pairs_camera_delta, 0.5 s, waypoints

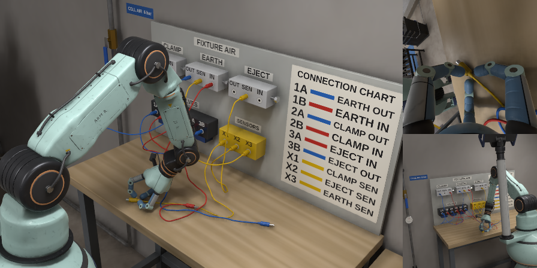R -203 212 1488, -63 65 42, 77 60 22, 20, tips 0 -18 133, 17 7 132, -15 7 131. Base. Camera 880, 0 -89 -46

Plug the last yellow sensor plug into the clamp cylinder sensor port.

position x=-2 y=+3 z=+2 rotation rx=-0.1 ry=-0.1 rz=+0.3 grip=-12 thumb thumb_x=+0 thumb_y=+2 thumb_z=+0 index index_x=-8 index_y=-2 index_z=+1 middle middle_x=+8 middle_y=-2 middle_z=+1 | base forward=+0 left=+0 turn_left=+0.0
